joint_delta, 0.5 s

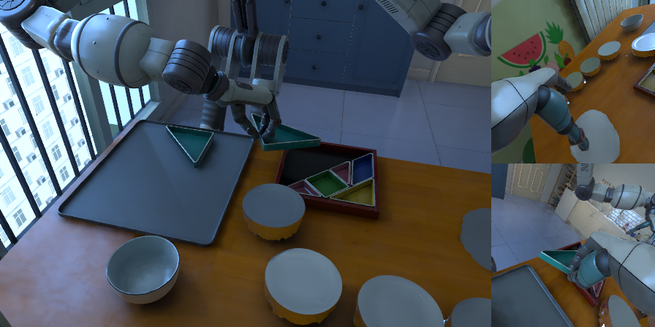R joints 79 19 -92 108 95 -50 -50, 370 224 103, -13 18 -98, -57 79 22, 0, tips 21 50 152, 29 67 154, 6 67 154. L joints -1 48 54 98 73 -86 -34, 420 764 229, 0 0 -100, -98 18 0, 119, tips 21 13 152, 30 -130 154, 6 -130 154. Torso joints 506. Camera 1086 469 596, -74 -29 -62, -38 93 2

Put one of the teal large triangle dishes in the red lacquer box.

R490384501405547428402500t503530486i500479490m501489494 L500500500499501500499500
